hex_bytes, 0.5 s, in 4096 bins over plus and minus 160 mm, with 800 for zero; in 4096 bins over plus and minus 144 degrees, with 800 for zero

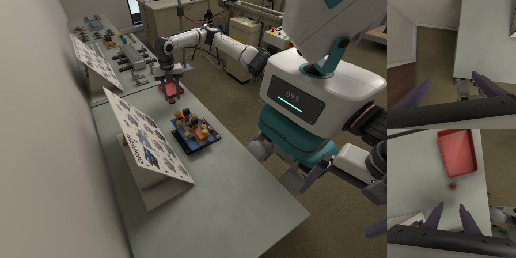R -138 571 763, 0 100 -1, 99 0 16, 50. L 303 444 153, 0 100 0, -70 0 71, 128. Base. Camera 651, -4 73 68, 100 5 0

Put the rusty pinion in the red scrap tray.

AB57BE9E28048008239C6800800800800800800000800800800
